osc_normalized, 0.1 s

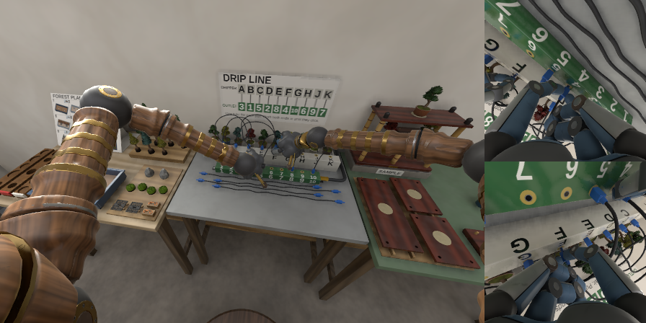R 882 -41 95, 55 48 -69, 45 53 72, 0, tips 0 32 124, 6 1 172, 0 -27 67, -20 2 179. L 781 73 61, 73 -2 -69, -69 3 -73, 0, tips 0 -33 125, 15 -1 176, 0 27 67, -12 -1 175. Base. Camera 119 13 701, 72 12 -68, 16 -99 0

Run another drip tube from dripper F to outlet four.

[-0.001, 0.000, -0.007, 0.000, 0.000, 0.000, 1.00, 0.000, 0.000, 0.000, 0.000, 0.000, 0.000, 0.000, 0.000, 0.000, 0.000, 0.000, 0.000, 0.000, 0.000, 0.000, 0.000, 0.000, 0.000, 1.00, 0.000, 0.000, 0.000, 0.000, 0.000, 0.000, 0.000, 0.000, 0.000, 0.000, 0.000, 0.000, 0.000, 0.000, 0.000]
